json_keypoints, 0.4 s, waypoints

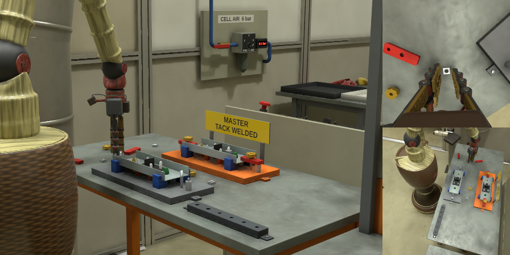R 449 324 34, 0 0 -100, -47 -88 0, 24. Base. Camera -264 -1592 530, 45 87 -20, 89 -46 0
{"arm": {"points": [449.1, 324.6, 154.3, 459.8, 343.6, 34.3, 439.2, 304.8, 34.3]}, "base": [0.0, 0.0, 0.000]}

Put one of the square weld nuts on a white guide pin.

{"arm": {"points": [448.5, 325.0, 134.8, 458.4, 344.2, 14.7, 439.0, 304.7, 14.9]}}
